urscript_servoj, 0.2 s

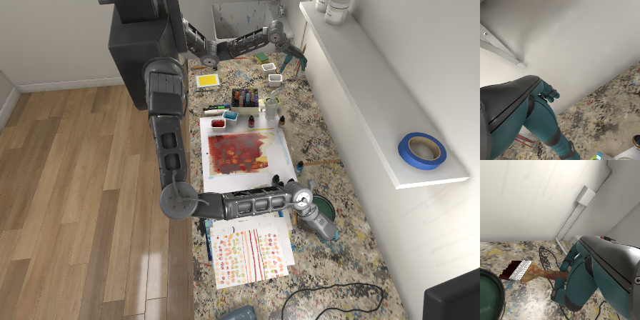R joints -17 69 5 95 28 -56 72, 479 -650 238, 12 -6 -99, 60 -79 12, 5, tips 18 34 106, 18 62 108, 7 46 62, -11 43 55. L joints 30 14 -20 96 14 -83 17, 627 173 300, 1 -1 -100, -100 9 -1, 96, tips 15 12 123, 21 -106 124, 4 -106 125, -13 -107 122. Torso joints 537. Base. Camera 142 -871 1125, 11 55 -83, 98 -20 0
servoj([-0.2887, 1.2038, 0.0842, 1.6531, 0.4839, -0.9841, 1.2645]) # right
rq_move(241) # right
set_thumb([0.018, 0.034, 0.106]) # right
set_index([0.018, 0.062, 0.108]) # right
set_middle([0.007, 0.046, 0.062]) # right
set_ring([-0.011, 0.043, 0.055]) # right
servoj([0.5209, 0.2431, -0.3444, 1.6720, 0.2403, -1.4429, 0.2895]) # left
rq_move(0) # left
set_thumb([0.015, 0.012, 0.123]) # left
set_index([0.021, -0.106, 0.124]) # left
set_middle([0.004, -0.106, 0.125]) # left
set_ring([-0.013, -0.107, 0.122]) # left
set_torso([0.537])
set_base([0.000, 0.000, 0.0000])

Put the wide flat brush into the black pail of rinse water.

servoj([-0.1130, 1.2299, -0.0897, 1.6907, 0.4800, -1.0872, 1.1505]) # right
rq_move(255) # right
set_thumb([0.018, 0.041, 0.102]) # right
set_index([0.019, 0.054, 0.104]) # right
set_ring([-0.011, 0.043, 0.056]) # right
set_base([0.000, 0.000, -0.0001])
